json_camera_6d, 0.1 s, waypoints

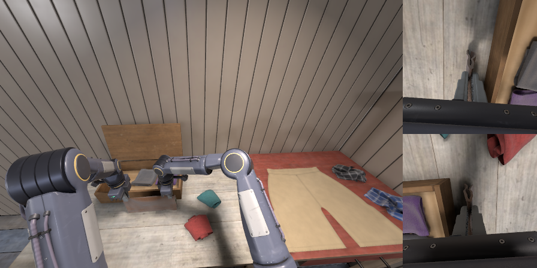R -162 318 699, 0 83 56, 7 56 -82, 6. L -383 327 685, 0 83 56, -7 -56 82, 6. Base. Camera 796, 0 -83 -56
{"right": {"position": [-0.162, 0.318, 0.699], "rotation": [0.997, -0.041, 0.059, 0.071, 0.562, -0.824], "gripper": 0.006}, "left": {"position": [-0.383, 0.327, 0.685], "rotation": [-0.997, 0.042, -0.057, -0.071, -0.563, 0.823], "gripper": 0.006}, "base": [0.000, 0.000, 0.000]}

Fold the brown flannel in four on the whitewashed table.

{"right": {"position": [-0.162, 0.332, 0.700], "rotation": [0.997, -0.039, 0.063, 0.074, 0.565, -0.822], "gripper": 0.007}, "left": {"position": [-0.382, 0.341, 0.686], "rotation": [-0.997, 0.041, -0.058, -0.071, -0.559, 0.826], "gripper": 0.007}, "base": [0.000, 0.000, 0.000]}
